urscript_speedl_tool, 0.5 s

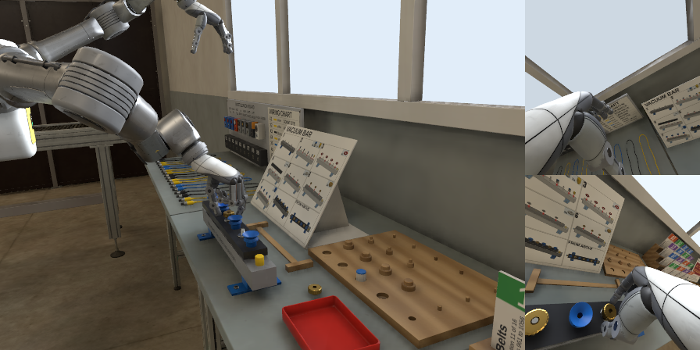R -98 316 915, 1 100 1, 97 0 -26, 21, tips 14 25 134, 16 77 136, 7 47 80, -11 43 71. L -158 -91 1338, 0 100 0, -84 0 -54, 104, tips 9 10 133, 25 -112 135, 6 -113 135, -11 -113 131. Camera 415, -1 24 97, 100 5 0

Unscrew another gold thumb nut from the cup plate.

speedl(in_tool([0.001, -0.002, 0.003, 0.01, -0.01, 0.37]), a=5) # right
rq_move(204) # right
set_thumb([0.000, 0.000, 0.000]) # right
set_index([0.000, 0.000, 0.000]) # right
set_middle([0.000, 0.000, 0.000]) # right
set_ring([0.000, 0.000, 0.000]) # right
speedl(in_tool([-0.001, 0.000, 0.000, 0.00, 0.00, 0.00]), a=5) # left
rq_move(0) # left
set_thumb([0.000, 0.000, 0.000]) # left
set_index([0.000, 0.000, 0.000]) # left
set_middle([0.000, 0.000, 0.000]) # left
set_ring([0.000, 0.000, 0.000]) # left
